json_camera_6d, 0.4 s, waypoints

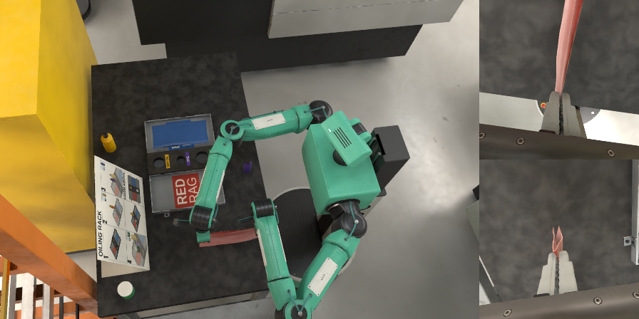R -145 298 1744, -6 45 89, -15 -88 44, 2. L 72 274 1773, -6 46 89, -15 -88 44, 2. Base. Camera 1842, 6 -46 -89
{"right": {"position": [-0.145, 0.298, 1.744], "rotation": [-0.987, 0.109, -0.118, -0.150, -0.884, 0.442], "gripper": 0.002}, "left": {"position": [0.072, 0.274, 1.773], "rotation": [-0.987, 0.111, -0.119, -0.153, -0.883, 0.444], "gripper": 0.002}, "base": [0.000, 0.000, 0.000]}

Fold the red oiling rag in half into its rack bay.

{"right": {"position": [-0.191, 0.254, 1.746], "rotation": [-0.987, 0.108, -0.119, -0.150, -0.885, 0.441], "gripper": 0.000}, "left": {"position": [0.027, 0.230, 1.777], "rotation": [-0.987, 0.110, -0.121, -0.153, -0.883, 0.443], "gripper": 0.002}, "base": [0.000, 0.000, 0.000]}
